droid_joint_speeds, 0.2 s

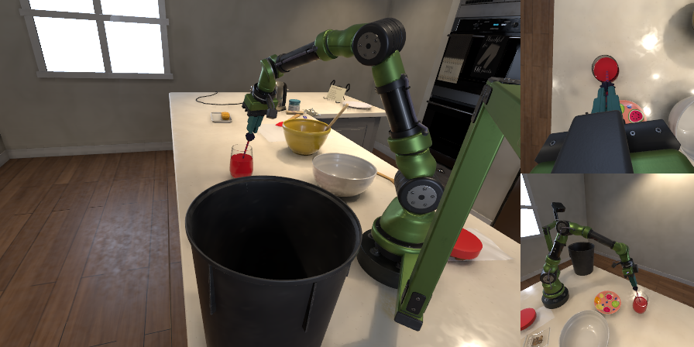R joints -11 23 -33 91 -5 52 -5, 497 -153 212, 36 -22 -91, -51 -86 0, 6. Camera 59 642 497, 40 -80 -44, -88 -47 6

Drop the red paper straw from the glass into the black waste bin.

[-0.09, -0.18, -0.06, -0.15, -0.25, 0.38, -0.02, 0.93]
